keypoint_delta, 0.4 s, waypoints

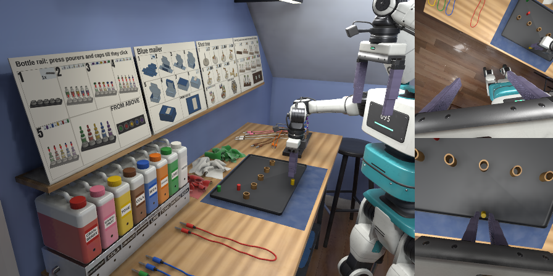R 368 607 1235, 0 100 0, 46 0 89, 25. L 455 210 855, 0 100 0, -12 0 99, 128. Base. Camera 1548, 0 34 94, 100 0 0

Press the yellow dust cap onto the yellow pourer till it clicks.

R500507501500500498500500498 L500500500 B500500500
